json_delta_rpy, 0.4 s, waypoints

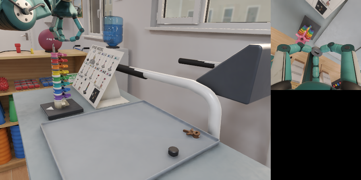R 483 342 1173, 0 0 -100, 9 -100 0, 28, tips 0 -22 136, 19 11 136, -19 11 135. Base. Camera 272 -439 1231, 55 77 -31, 82 -57 4

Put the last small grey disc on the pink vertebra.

{"arm": {"position": {"x": -37.4, "y": 46.5, "z": -3.3}, "rotation": {"roll": 0.3, "pitch": 0.0, "yaw": 10.1}, "grip": 0.17, "thumb": {"thumb_x": 0.0, "thumb_y": 0.5, "thumb_z": -0.3}, "index": {"index_x": -1.0, "index_y": -2.0, "index_z": -1.0}, "middle": {"middle_x": 1.0, "middle_y": -2.0, "middle_z": 0.0}}}
